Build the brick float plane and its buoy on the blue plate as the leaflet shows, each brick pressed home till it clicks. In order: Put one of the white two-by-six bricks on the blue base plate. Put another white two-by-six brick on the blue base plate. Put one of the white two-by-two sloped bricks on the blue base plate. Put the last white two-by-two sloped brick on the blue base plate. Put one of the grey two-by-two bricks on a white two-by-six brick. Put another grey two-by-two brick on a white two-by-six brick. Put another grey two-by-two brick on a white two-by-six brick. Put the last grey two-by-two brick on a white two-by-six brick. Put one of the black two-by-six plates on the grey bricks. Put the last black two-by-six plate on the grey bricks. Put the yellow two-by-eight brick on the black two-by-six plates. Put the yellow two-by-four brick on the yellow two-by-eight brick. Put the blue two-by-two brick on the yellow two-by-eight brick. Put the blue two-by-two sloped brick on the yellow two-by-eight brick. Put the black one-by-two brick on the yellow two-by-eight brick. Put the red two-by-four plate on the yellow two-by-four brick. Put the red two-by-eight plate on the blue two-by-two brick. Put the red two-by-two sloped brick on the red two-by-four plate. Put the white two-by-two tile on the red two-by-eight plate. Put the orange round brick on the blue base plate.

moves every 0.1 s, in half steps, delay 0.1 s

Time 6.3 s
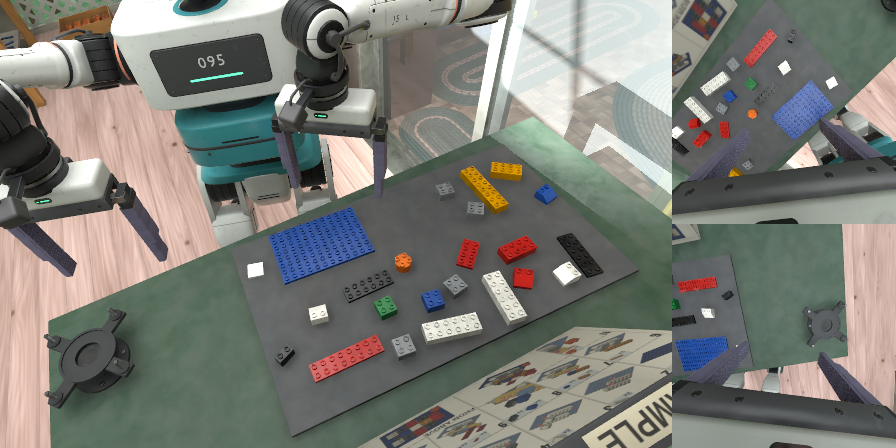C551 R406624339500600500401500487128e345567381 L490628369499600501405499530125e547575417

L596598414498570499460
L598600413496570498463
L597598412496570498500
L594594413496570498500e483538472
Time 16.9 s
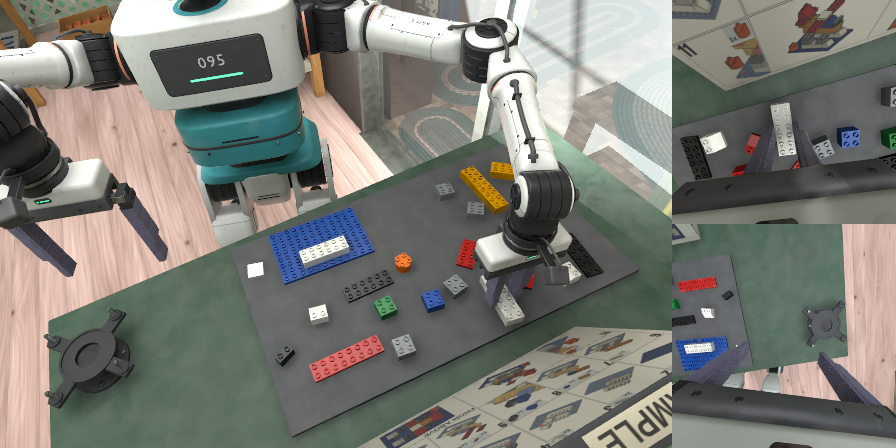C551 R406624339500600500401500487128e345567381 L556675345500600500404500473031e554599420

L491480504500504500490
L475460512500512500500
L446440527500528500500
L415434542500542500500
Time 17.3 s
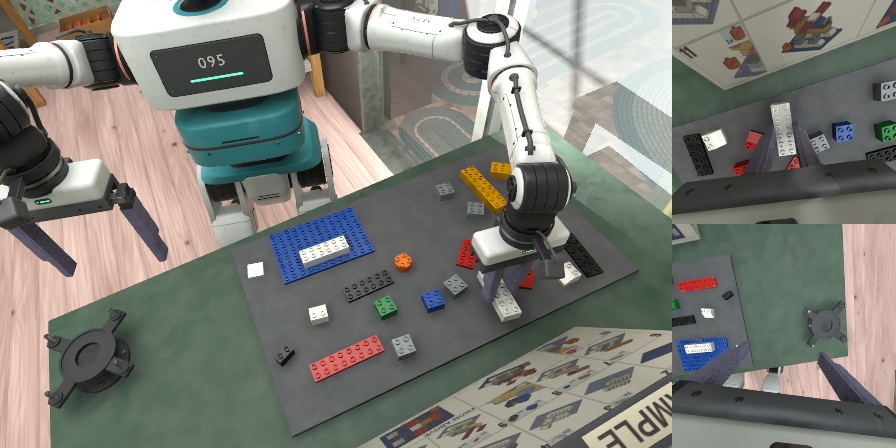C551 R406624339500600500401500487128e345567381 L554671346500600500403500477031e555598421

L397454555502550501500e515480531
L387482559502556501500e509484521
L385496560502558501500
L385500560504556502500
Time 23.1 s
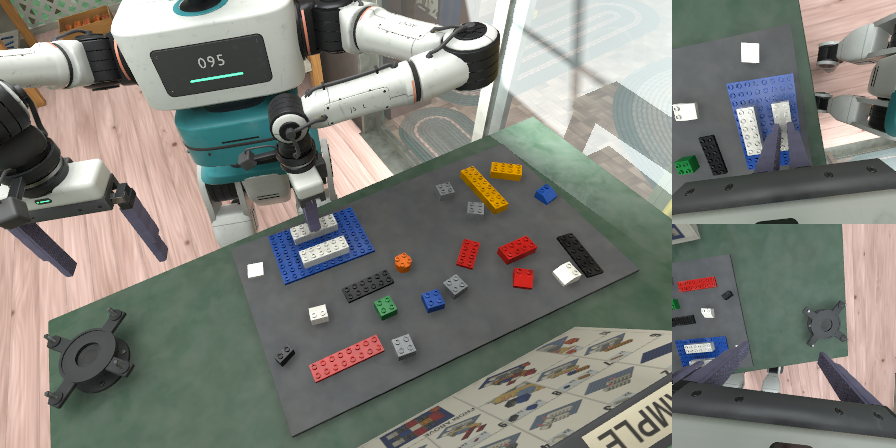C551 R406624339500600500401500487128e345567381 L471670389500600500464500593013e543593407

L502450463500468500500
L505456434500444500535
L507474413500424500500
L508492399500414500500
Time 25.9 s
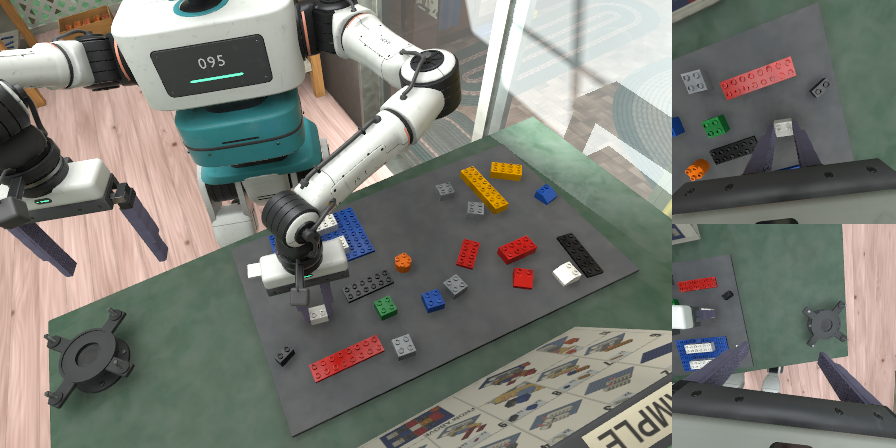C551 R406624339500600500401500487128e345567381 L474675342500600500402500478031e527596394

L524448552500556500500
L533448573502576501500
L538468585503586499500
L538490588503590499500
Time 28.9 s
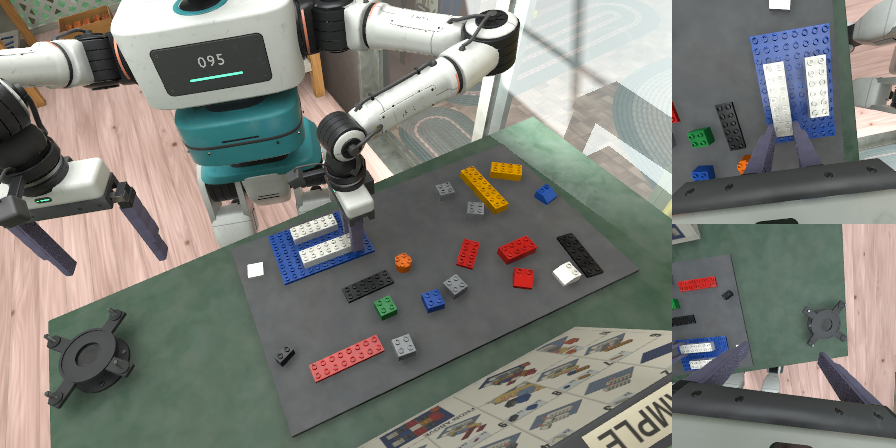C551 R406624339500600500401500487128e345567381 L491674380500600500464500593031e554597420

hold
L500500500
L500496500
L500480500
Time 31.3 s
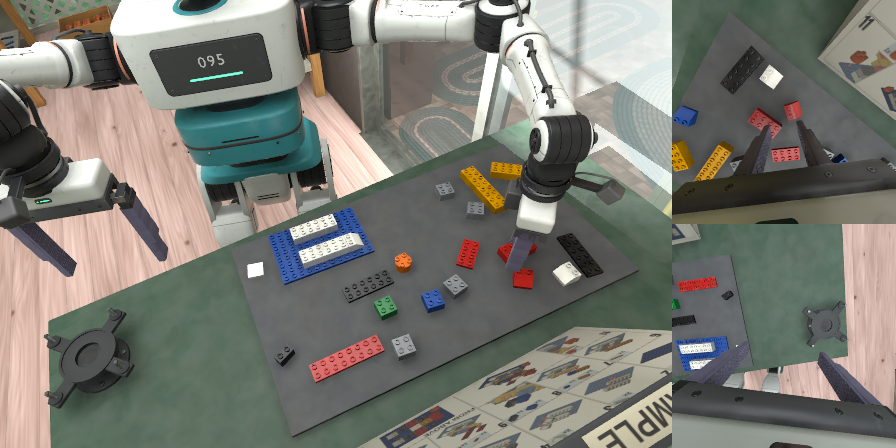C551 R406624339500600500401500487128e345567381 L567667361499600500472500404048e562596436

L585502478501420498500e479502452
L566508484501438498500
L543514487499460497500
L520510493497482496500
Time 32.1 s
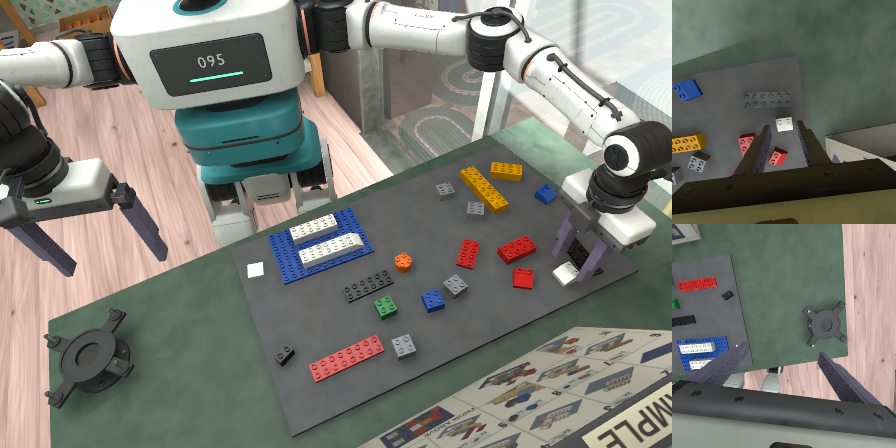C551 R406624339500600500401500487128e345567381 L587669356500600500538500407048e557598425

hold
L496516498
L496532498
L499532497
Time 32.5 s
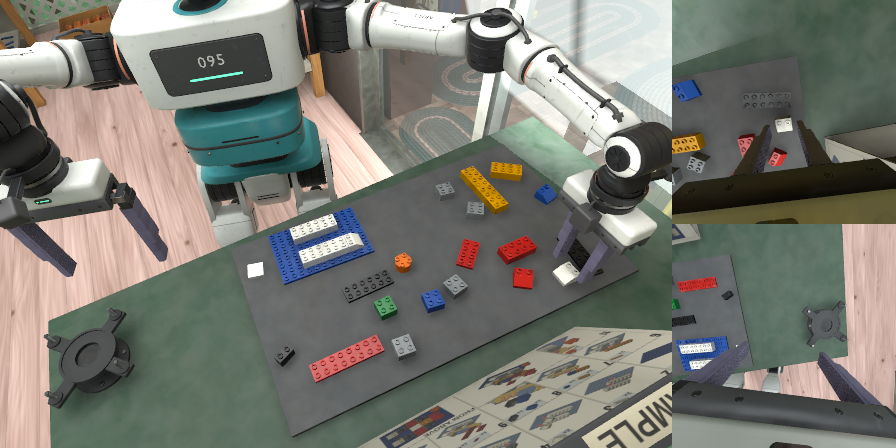C551 R406624339500600500401500487128e345567381 L588670356500600500538500408048e557598424

L501520498
L498510499
L498504499500500500460
L500502500500500500460
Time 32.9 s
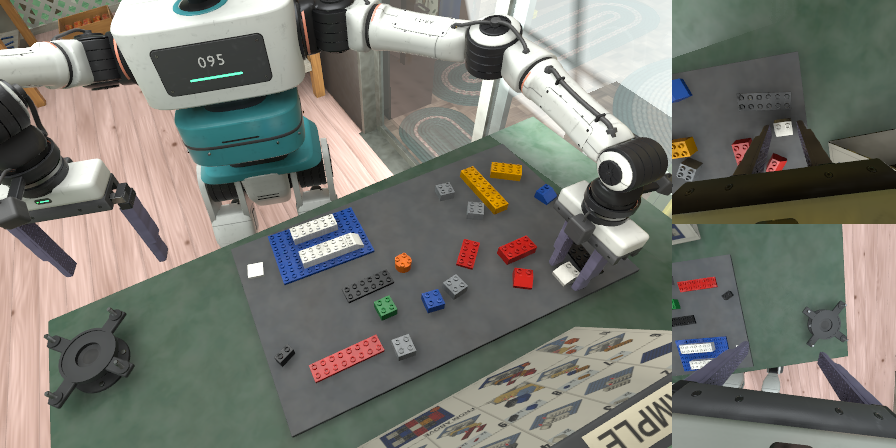C551 R406624339500600500401500487128e345567381 L587675355500600500538500407048e557600424

L500502500500500500460
hold
L500500500500500500460
L500500500500500500490
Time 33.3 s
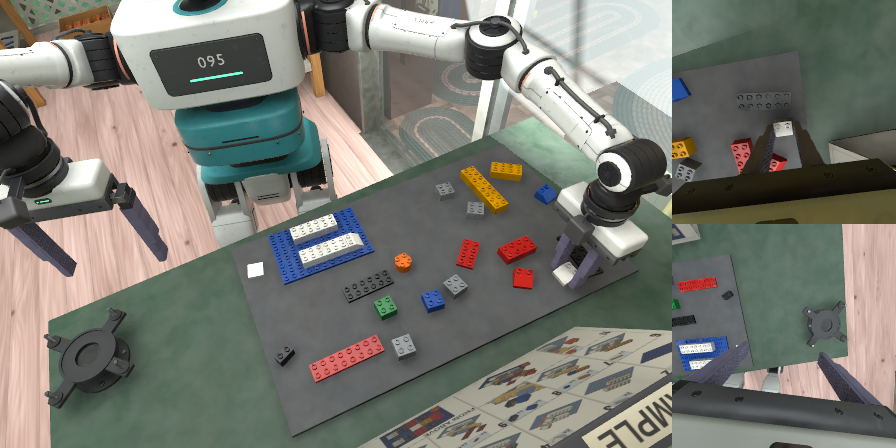C551 R406624339500600500401500487128e345567381 L587675355500600500538500408031e557600423

L499496502500502500490
L491478504500510500490
L476458510500520500500
L450448520500544500500
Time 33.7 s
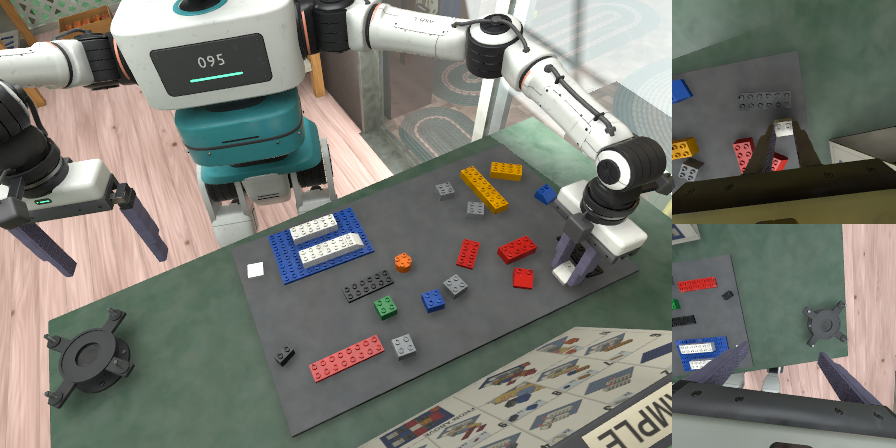C551 R406624339500600500401500487128e345567381 L587674356500600500535500406031e557600425

L421450532500570500500e525474557
L405468536502586501500
L397490541504590502500
L395500540503592504500
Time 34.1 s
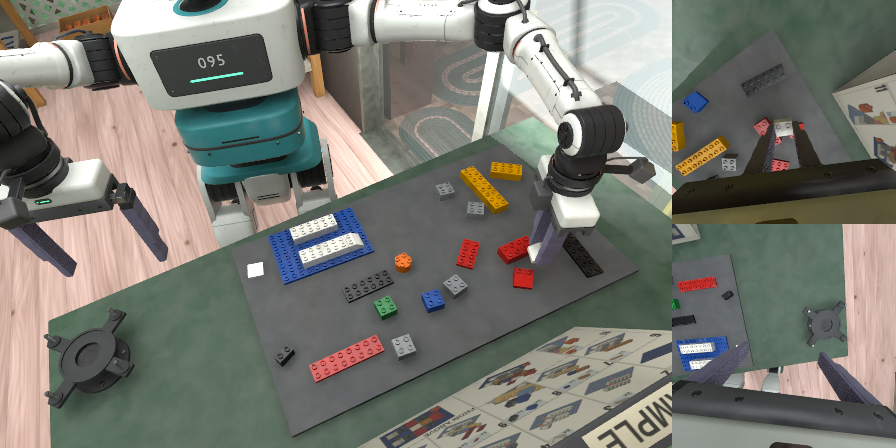C551 R406624339500600500401500487128e345567381 L571664362501600499488499401031e562595437

L395502540501594503500
L395500540502594501500
L395502540504592502500
L395502540504592502500e502496505
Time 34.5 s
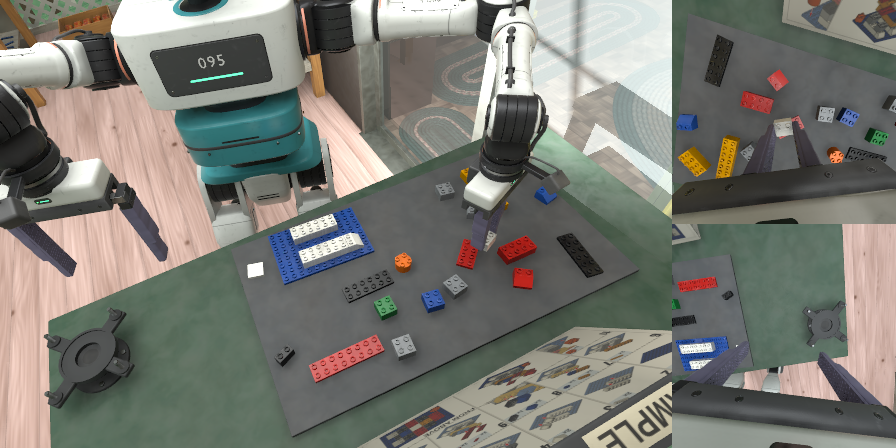C551 R406624339500600500401500487128e345567381 L549664371501600499427500432031e565597445

L395502540501594503500e497492496
L394500539501594503500e497494489
L395500540502594501500e494494478
L395502540502592501500
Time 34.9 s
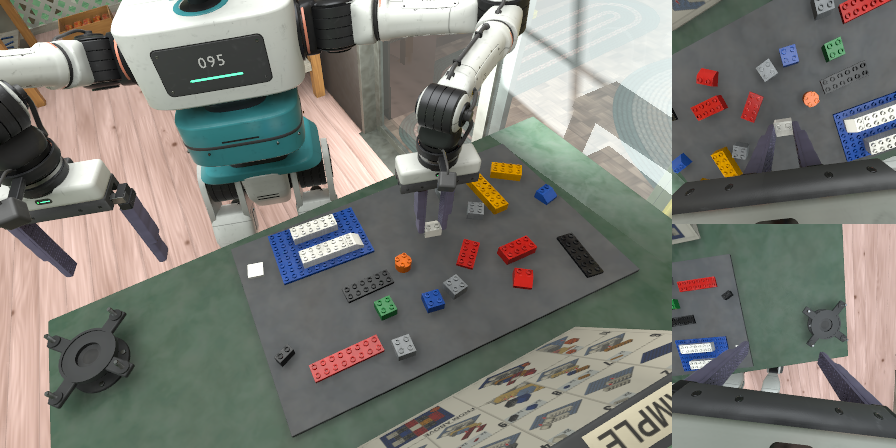C551 R406624339500600500401500487128e345567381 L526664379501600499400500495031e565596444

L395502540502592501500
L396500539502592501500
L397504537501590503500
L407518536501582503500e470492438
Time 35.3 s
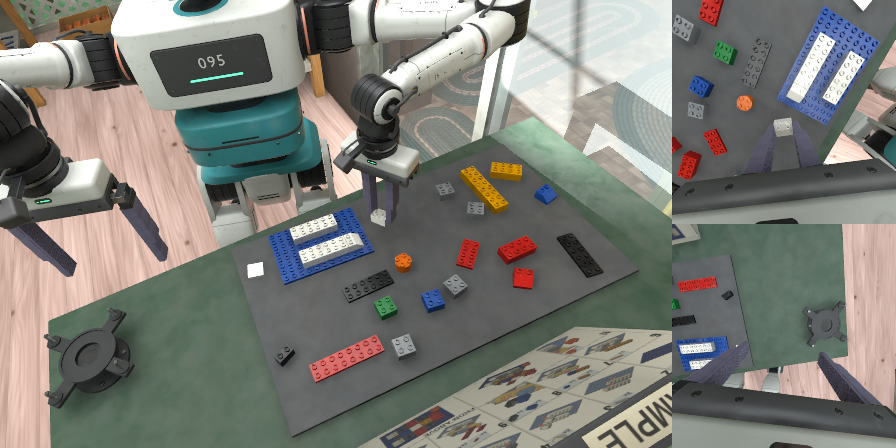C551 R406624339500600500401500487128e345567381 L503664388501600499421501562031e562594435

L421532532502570501500e470498438
L451536519501544503500e480508462
L477532508501520503500
L494518503
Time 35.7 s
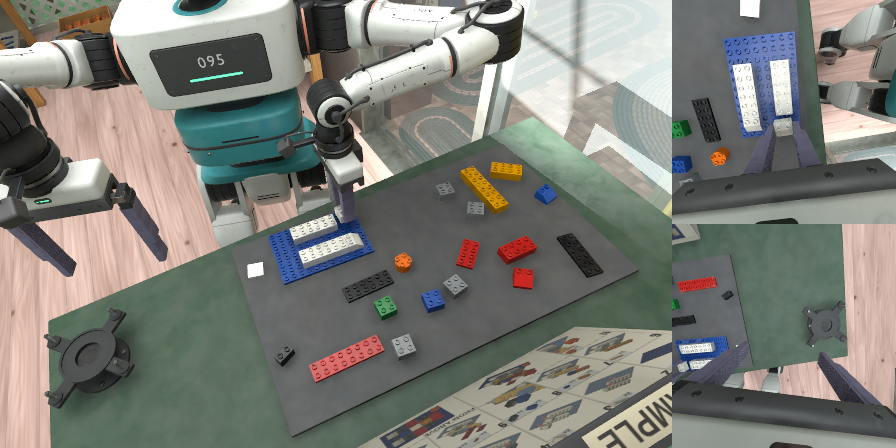C551 R406624339500600500401500487128e345567381 L487669395501600500462500592031e556594423

hold
hold
L501500498
L501502498
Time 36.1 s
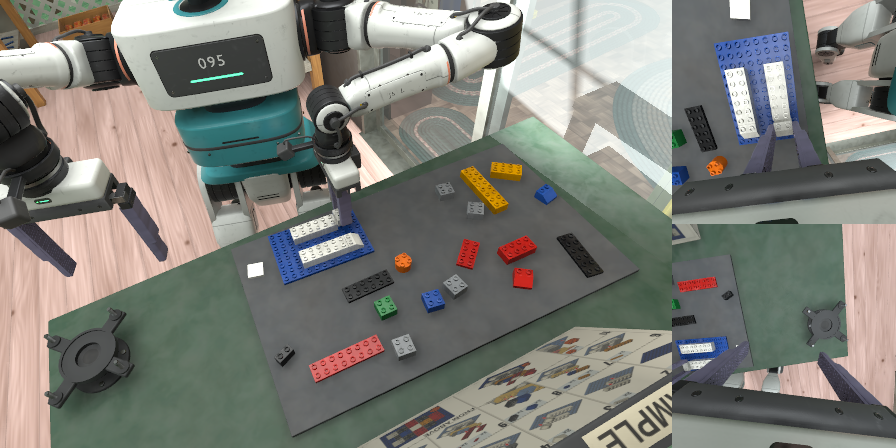C551 R406624339500600500401500487128e345567381 L486672395500600500464500593031e556595423

L499508497500502500500
L497512496
L498508499
hold
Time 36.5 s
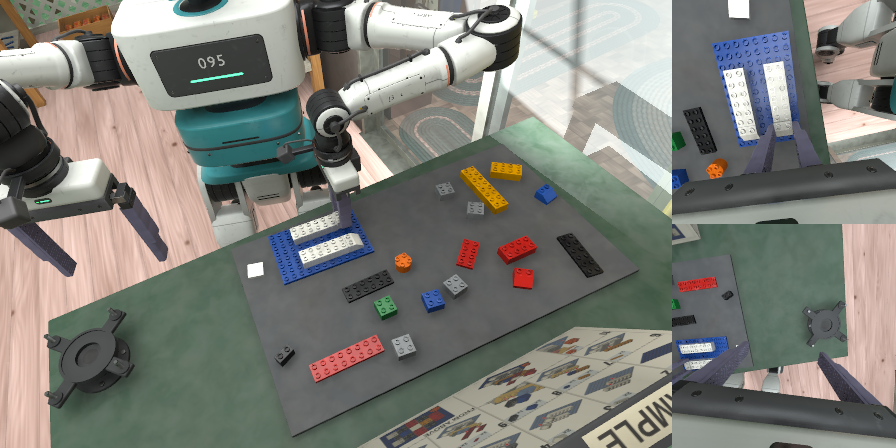C551 R406624339500600500401500487128e345567381 L486673395500600500465500594031e555595422

hold
L500516500
L500526500
L500522500500500500500
hold
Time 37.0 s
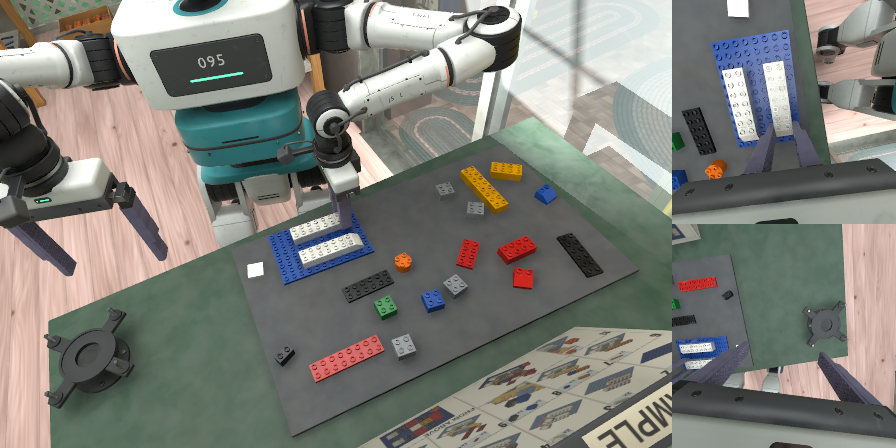C551 R406623339500600500401500487128e345567381 L486674395500600500465500594031e555596422

hold
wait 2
L500512500
L500504500500500500510
L500502500500500500508
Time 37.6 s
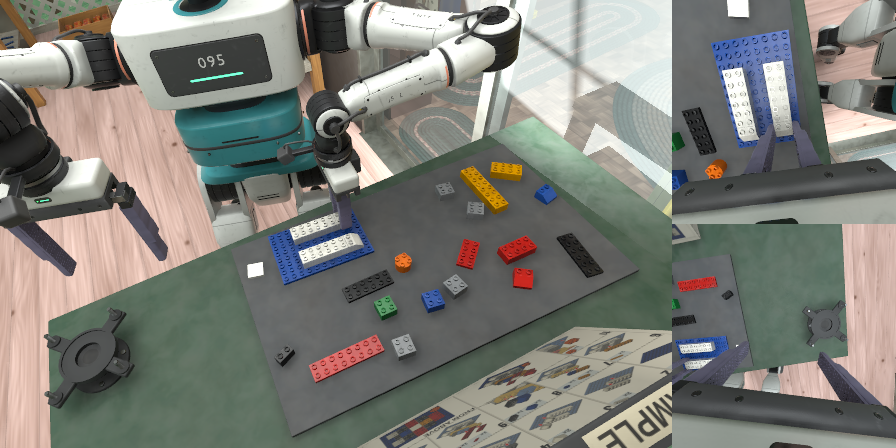C551 R406624339500600500401500487128e345567381 L486674395500600500465500594031e555596422

hold
hold
L500496500
L500480500
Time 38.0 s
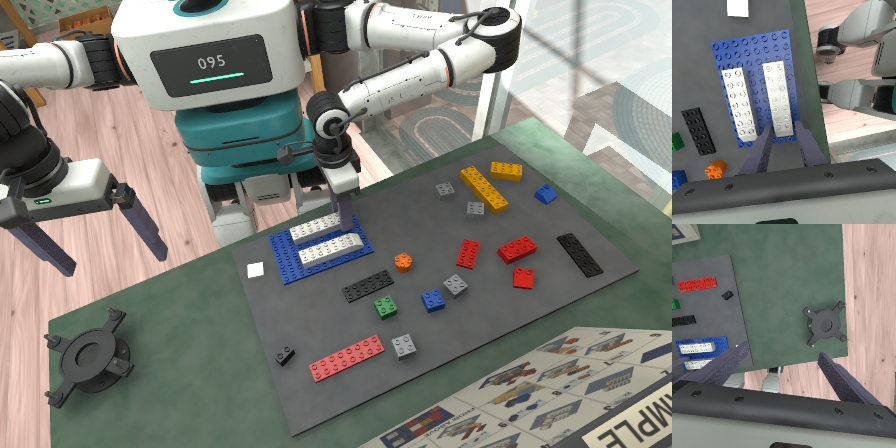C551 R406624339500600500401500487128e345567381 L486674395500600500465500594041e555596422

L501466498
L508466498
L523476499500502500500
L556488499500504500500
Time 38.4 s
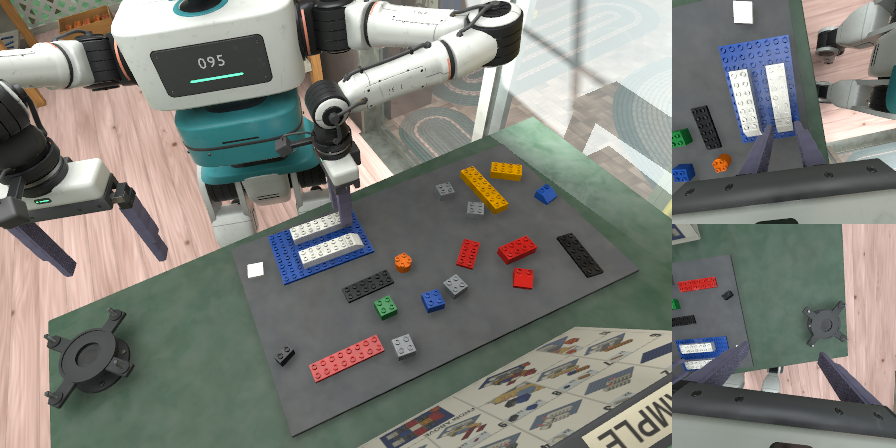C551 R406624339500600500401500487128e345567381 L486668395500600500465500594039e556594423

L587496500500506500509
L611500506500508500500
L620502518500508500500
L622502531501508498500
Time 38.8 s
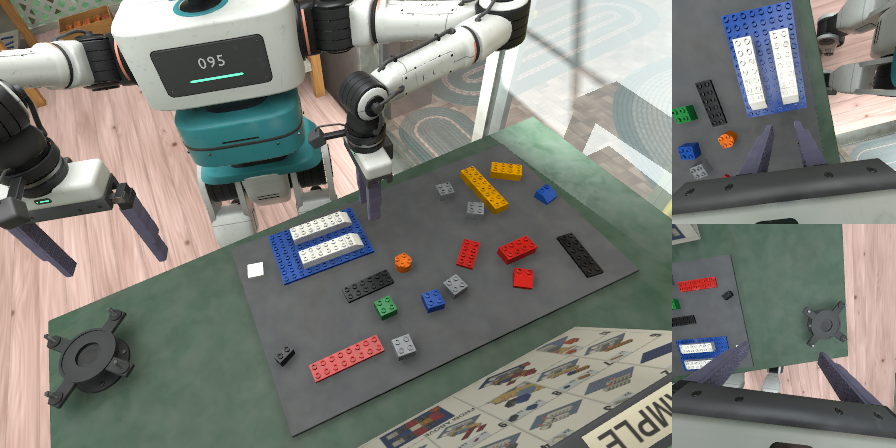C551 R406624339500600500401500487128e345567381 L504667395499600500469500595039e564597441

L618500542501508498500
L612500553501508498500
L602502559499508497500
L578508550499506497500
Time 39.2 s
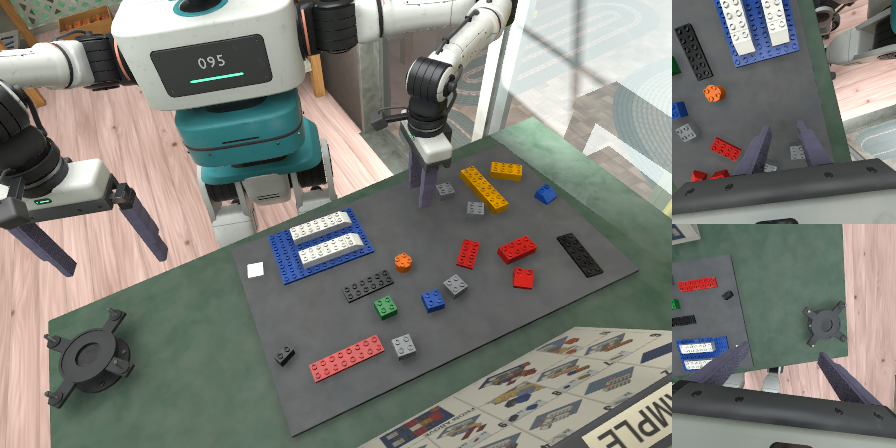C551 R406624339500600500401500487128e345567381 L530667404499600500475500597048e567602469

Re500498500 L549514536501504498500e487518552
L523510517
hold
hold
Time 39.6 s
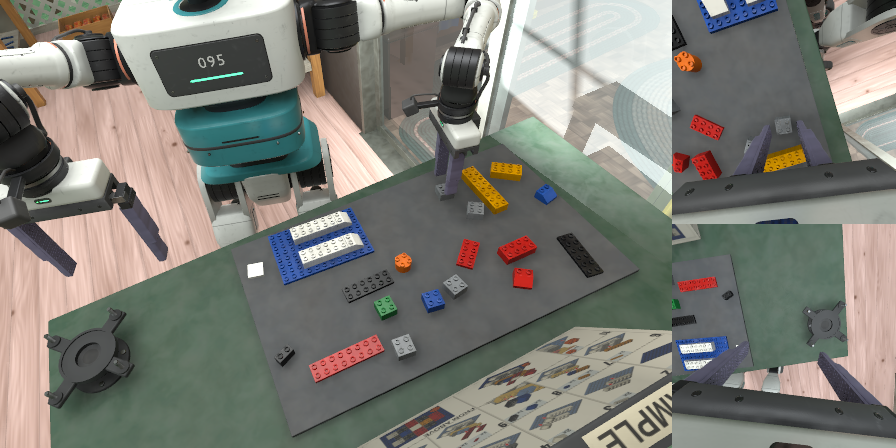C551 R406624339500600500401500487128e345567381 L541669411499600500478500598048e564606484

hold
L501516498
L501532498
L498532499
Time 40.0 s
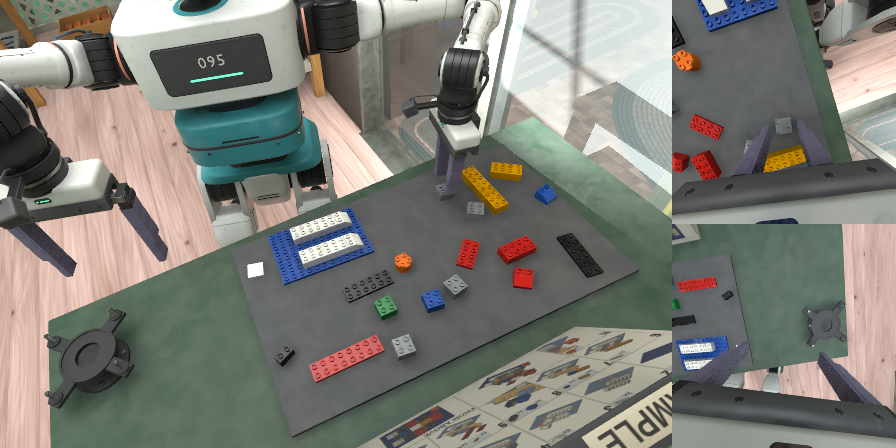C551 R406624339500600500401500487128e345567381 L542670411500600500478500598048e564606483

L500522500
L500512500
L500504500500500500460
L500502500500500500460
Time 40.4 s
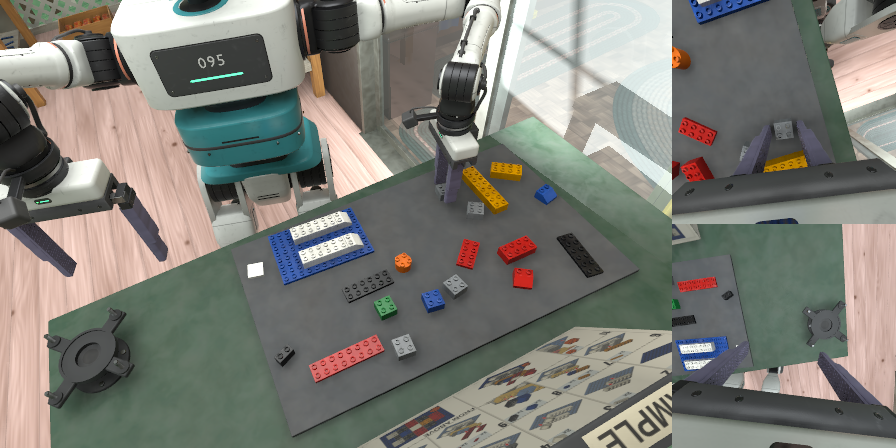C551 R406624339500600500401500487128e345567381 L541675411500600500478500598048e564605483

L500500500500500500460
L500500500500500500467
L497496496
L485480485
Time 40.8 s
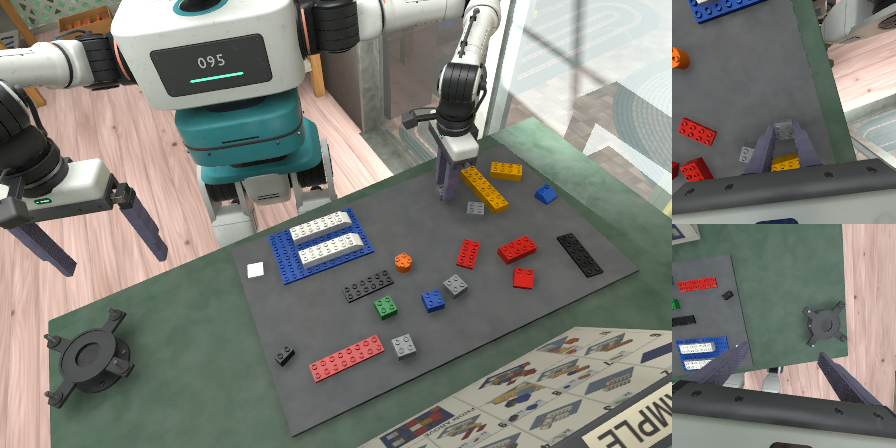C551 R406624339500600500401500487128e345567381 L541675411500600500478500598031e564605483

L466462470500498500500
L436454451500494500500
L410456436500492500500
L392474438500494500500
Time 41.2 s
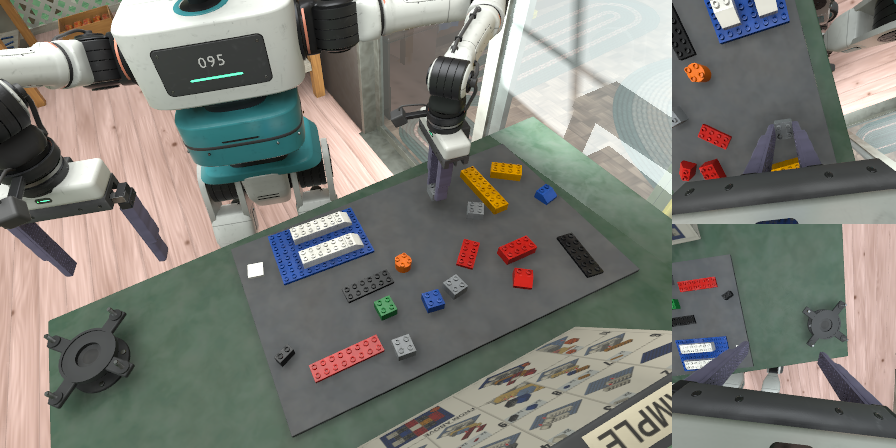C551 R406624339500600500401500487128e345567381 L534668405500600500476500597031e566603473

L384492445500494500500e491464367
L379500458499492502500
L376500468499492502500
L373502482501492503500
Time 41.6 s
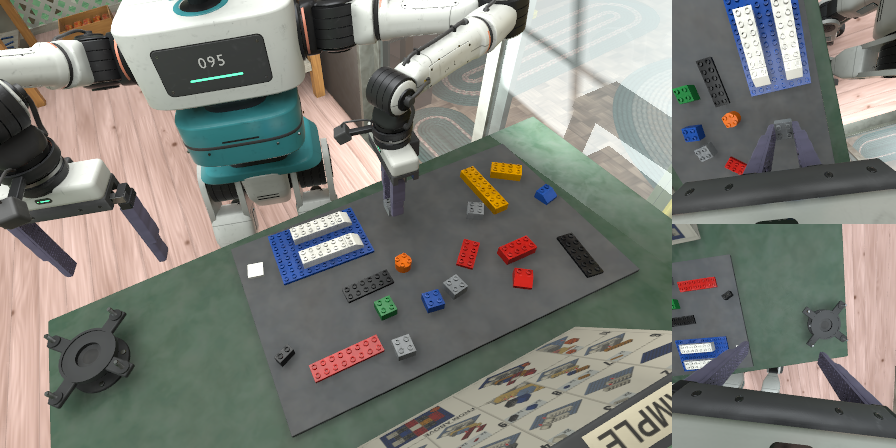C551 R406624339500600500401500487128e345567381 L509665393501600500471500596031e564595443

L377500491498492504500
L399500501498494504500e445484413
L424502506501496503500e457484437
L458510506
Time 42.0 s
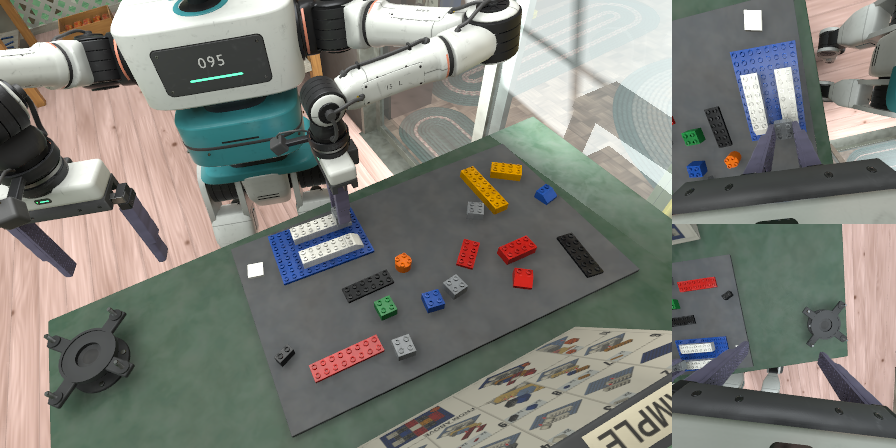C551 R406624339500600500401500487128e345567381 L483665391501600500466501594031e553591419

L485514503
L499510502
hold
hold
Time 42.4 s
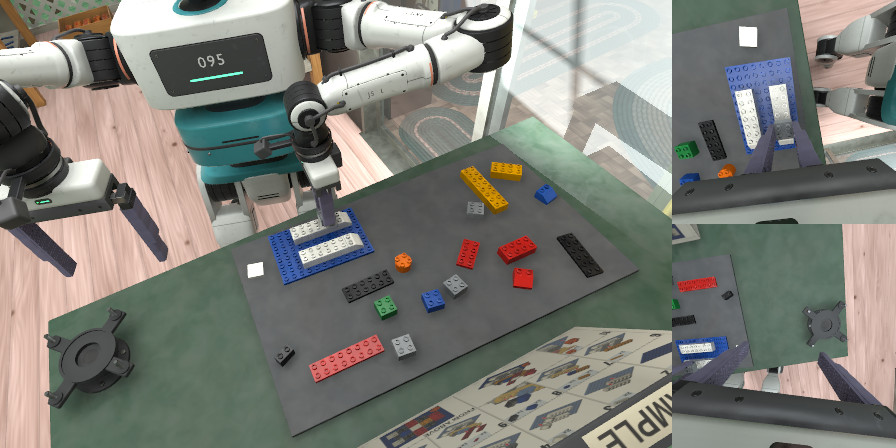C551 R406624339500600500401500487128e345567381 L478667392500600500465500594031e549591414

hold
L499506497
L499512497500498500500
hold
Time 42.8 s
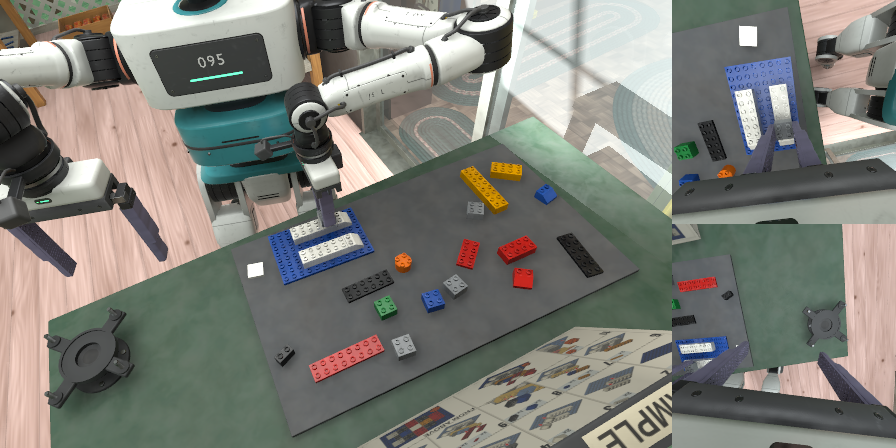C551 R406624339500600500401500487128e345567381 L478668392500600500465500594031e549591414

hold
hold
L500514500
L500524500
L500522500
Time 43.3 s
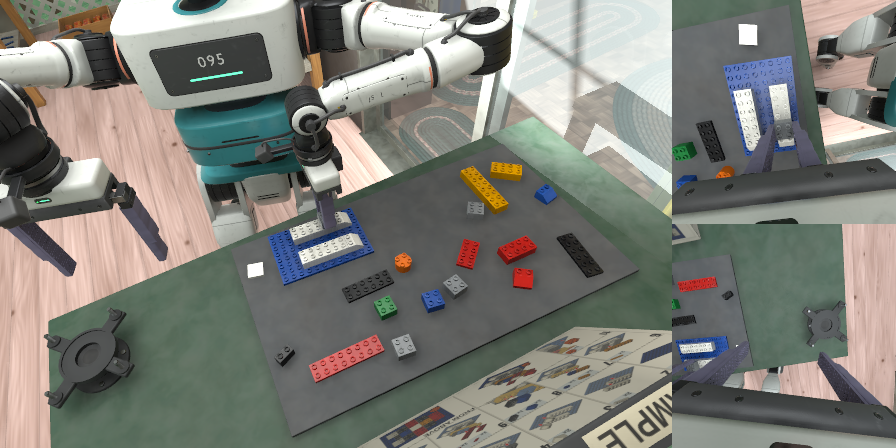C551 R406624339500600500401500487128e345567381 L478669392500600500464500593031e549592414

L500520500500500500500
hold
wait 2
L500510500
L500502500500500500510
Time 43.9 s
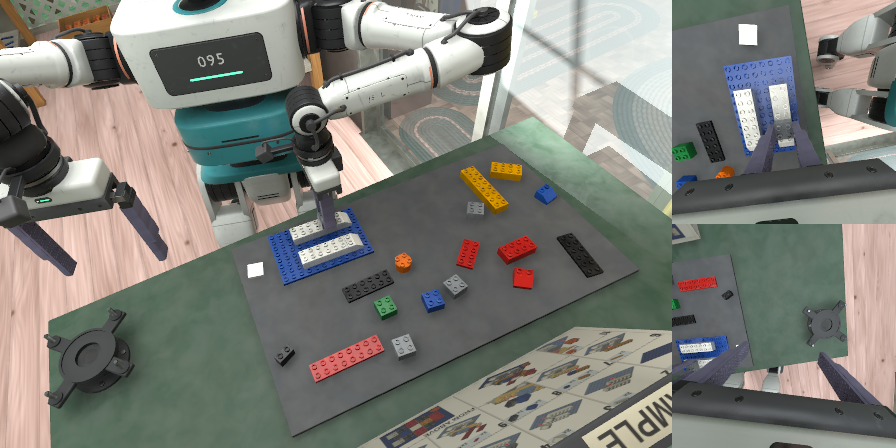C551 R406624339500600500401500487128e345567381 L478669392500600500464500593031e549592414

L500500500500500500508
hold
hold
L500498500
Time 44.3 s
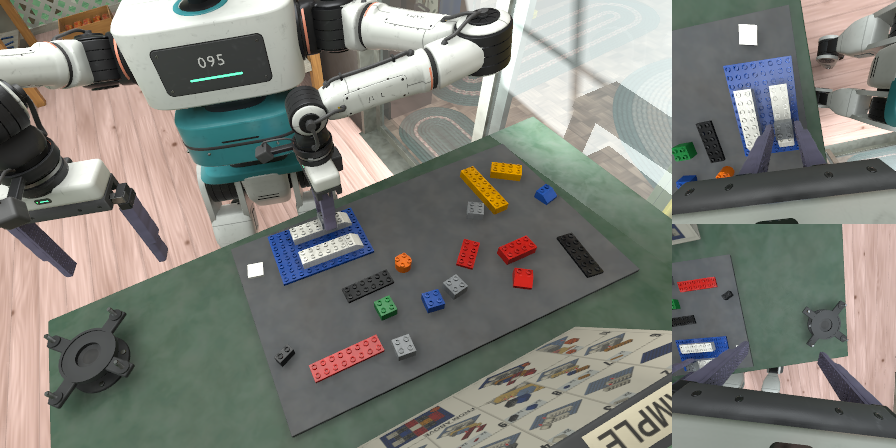C551 R406624339500600500401500487128e345567381 L478669392500600500464500593039e549592414

L500482500
L500464500
L504466497
L511478492
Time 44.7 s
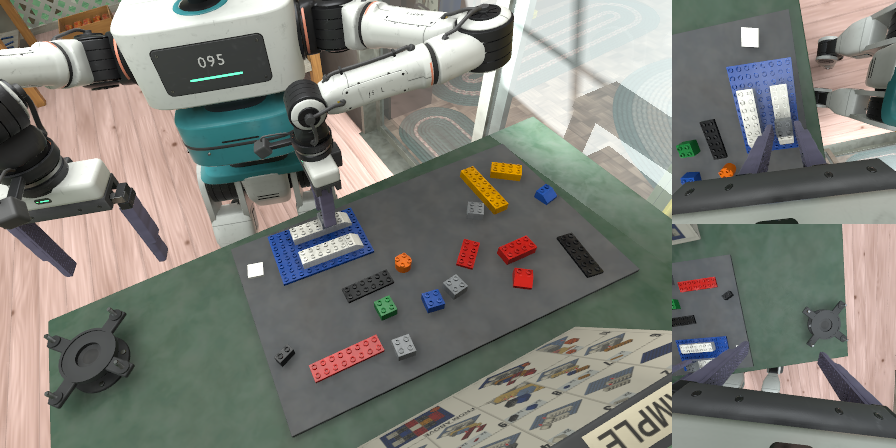C551 R406624339500600500401500487128e345567381 L478665392500600500464500593039e549591414

L536490476500496500500
L564496458500492500500
L587500443500490500500
L600502434500490500509e526506544
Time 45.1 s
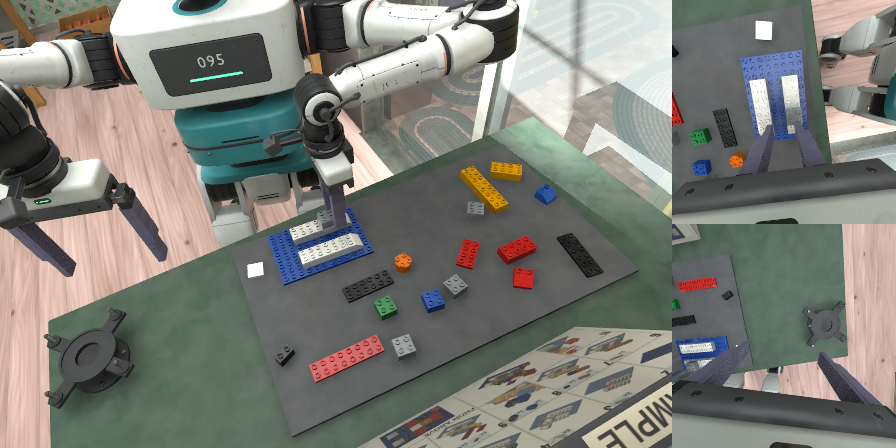C551 R406624339500600500401500487128e345567381 L486662387500600500461500592039e553591420

L608502429500490500500
L608500429498490499500
L608500429499490497500
L606502428499488497500
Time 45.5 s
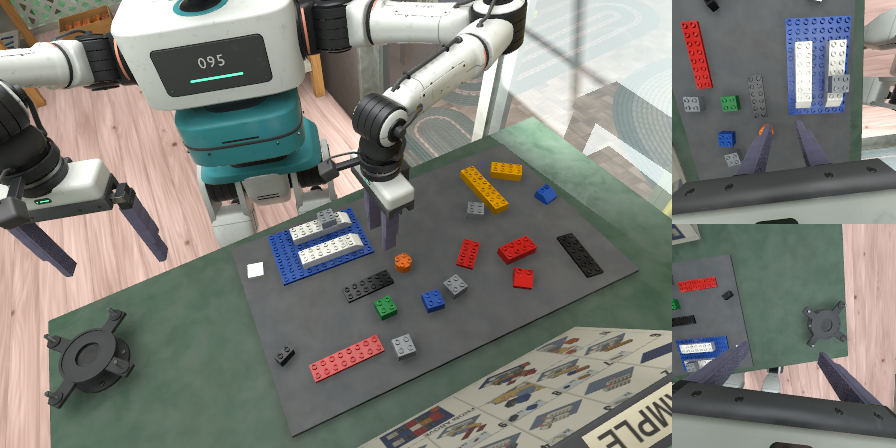C551 R406624339500600500401500487128e345567381 L508662371499600500454499589048e558593428

L603514429499488497500
L599524433498490499500e493504484
L576530449498494499500
L549528465497496496500
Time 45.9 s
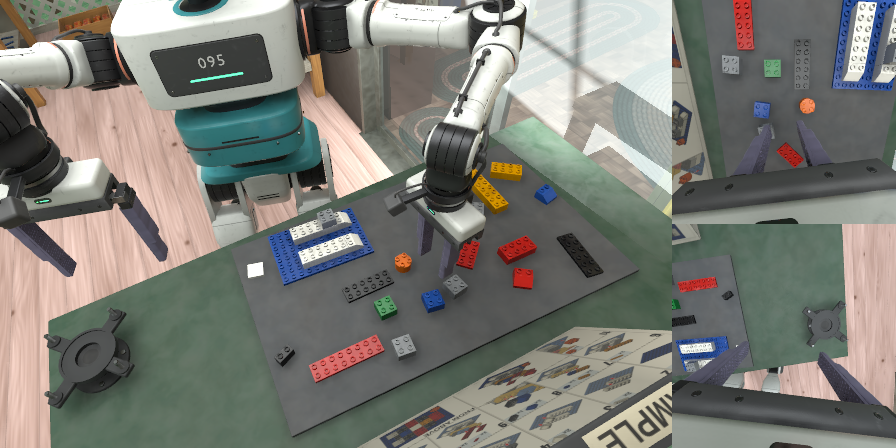C551 R406624339500600500401500487128e345567381 L531665357499600501447498585048e558594426

L521518482
L506506494
hold
hold
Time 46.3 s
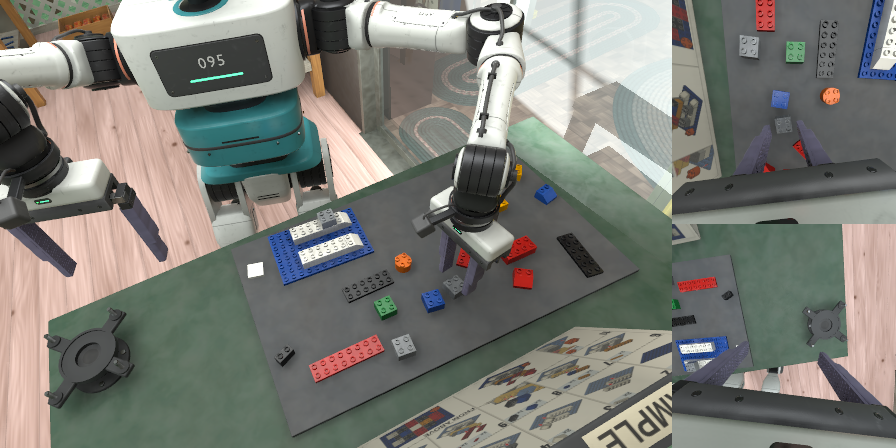C551 R406624339500600500401500487128e345567381 L537669352500600500446500584048e557596424

L498516499
L498532499
L500532500
L501522498
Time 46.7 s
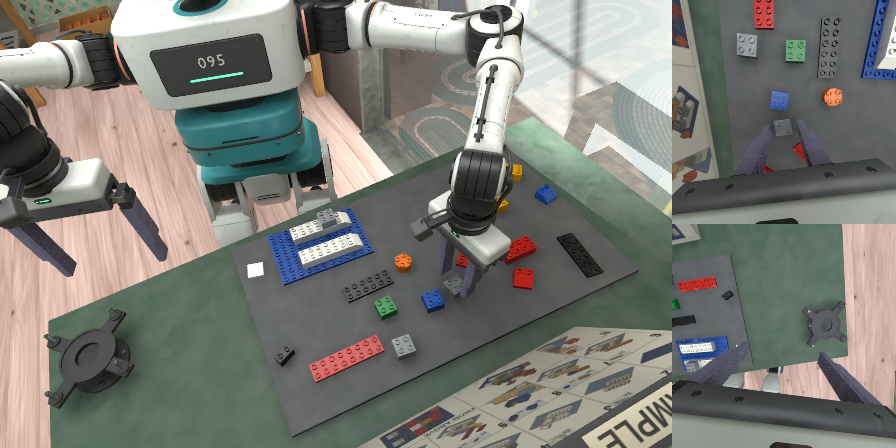C551 R406624339500600500401500487128e345567381 L537672352500600500446500584048e557597424

L501510498
L500504500500500500460
L499502502500500500460
L500502500500500500460
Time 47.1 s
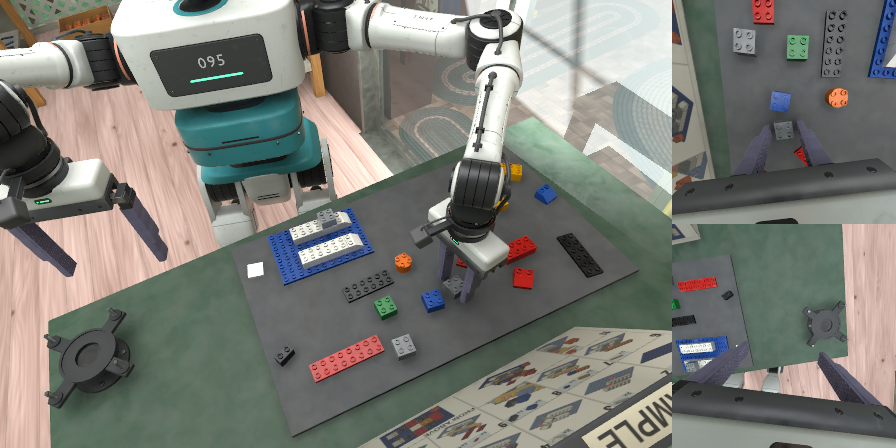C551 R406624339500600500401500487128e345567381 L537675352500600500446500584048e556598424

L500500500
L500500500500500500460
L500500500500500500490
L500496500500500500490
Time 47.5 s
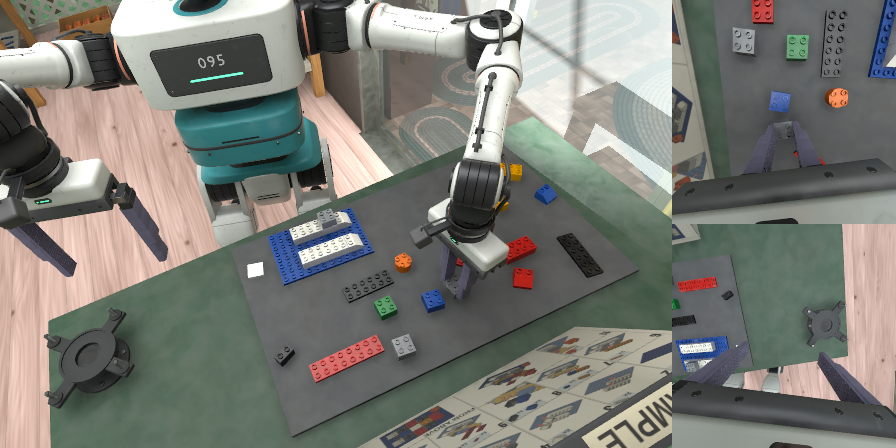C551 R406624339500600500401500487128e345567381 L537675352500600500446500584031e557598424

L500478500500500500490
L495458502
L478452511500502500500
L457458520500504500500
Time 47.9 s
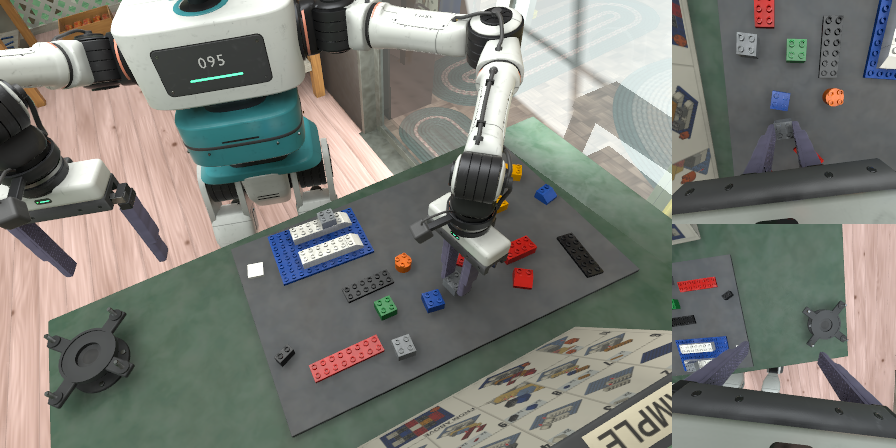C551 R406624339500600500401500487128e345567381 L537671352500600500446500584031e557597424

L423476535500508500500e502484505
L393492548502512501500e498488499
L380500555502514501500e492490489
L378502556501514503500
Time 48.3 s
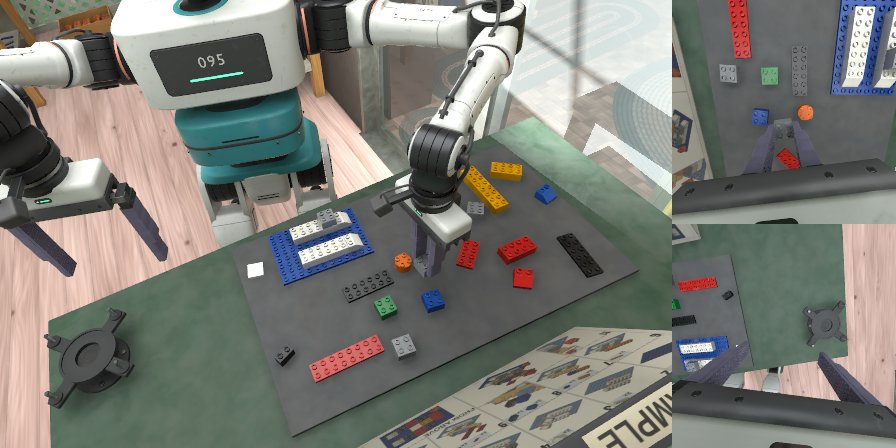C551 R406624339500600500401500487128e345567381 L524665358501600499450501586031e557594425

L375500557501514503500
L378500556502514501500
L397500546502512501500
L421502536504510502500
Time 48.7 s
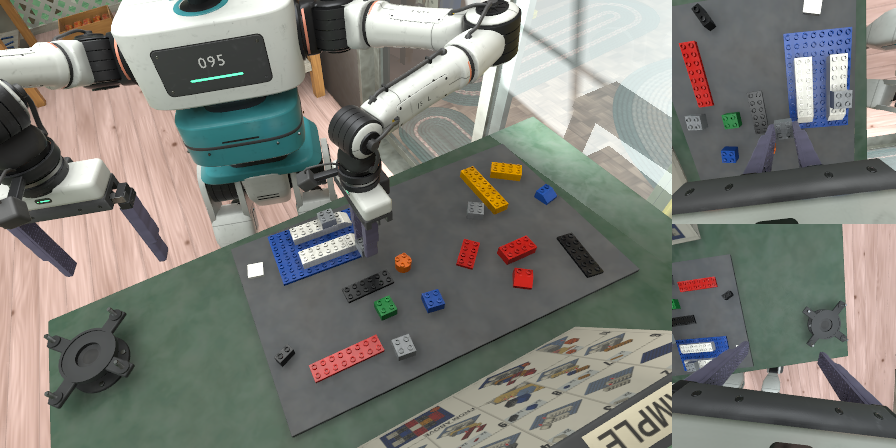C551 R406624339500600500401500487128e345567381 L495665372501600499460501592031e553592419

L454510520
L484516509501502503500e493502492
Le503498504
L500502500
